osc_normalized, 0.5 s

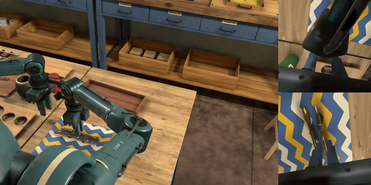R 471 15 26, 0 0 -100, 100 0 0, 12. L 476 155 82, 0 0 -100, -100 0 0, 30. Base. Camera -148 -415 816, 74 23 -63, 33 -94 4

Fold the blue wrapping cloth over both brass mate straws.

[0.004, 0.000, 0.053, 0.000, 0.000, 0.000, 0.79, 0.000, 0.000, 0.000, 0.000, 0.000, 0.000, 0.46, 0.000, 0.000, 0.000]
